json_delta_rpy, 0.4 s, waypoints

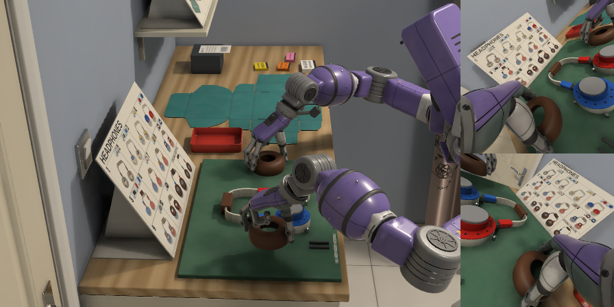R 587 -207 33, 2 1 -100, 88 47 2, 88, tips 15 -4 125, 23 99 126, 7 98 125, -11 44 55. L 572 185 79, 2 -1 -100, -90 43 -2, 87, tips 15 3 125, 24 -99 125, 7 -99 125, -10 -42 56. Base. Camera 537 1467 988, 8 -87 -48, -100 -8 -3

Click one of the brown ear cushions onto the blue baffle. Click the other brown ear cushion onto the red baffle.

{"right": {"position": {"x": 0.1, "y": 0.0, "z": -0.2}, "grip": 0.77, "thumb": {"thumb_x": 0.1, "thumb_y": 14.7, "thumb_z": 2.2}, "index": {"index_x": -0.7, "index_y": -8.6, "index_z": 1.2}, "middle": {"middle_x": 0.0, "middle_y": -8.4, "middle_z": 0.0}, "ring": {"ring_x": 0.0, "ring_y": 0.1, "ring_z": 0.0}}, "left": {"position": {"x": -35.8, "y": -84.5, "z": 14.8}, "rotation": {"roll": -0.2, "pitch": 0.3, "yaw": 3.3}, "grip": 0.76, "thumb": {"thumb_x": 0.1, "thumb_y": -19.1, "thumb_z": 1.6}, "index": {"index_x": -0.3, "index_y": 7.4, "index_z": 1.4}, "middle": {"middle_x": -0.6, "middle_y": 9.9, "middle_z": 0.6}, "ring": {"ring_x": 0.0, "ring_y": 0.4, "ring_z": 0.7}}, "base": {"forward": 0.0, "left": 0.1, "turn_left": 0.0}}
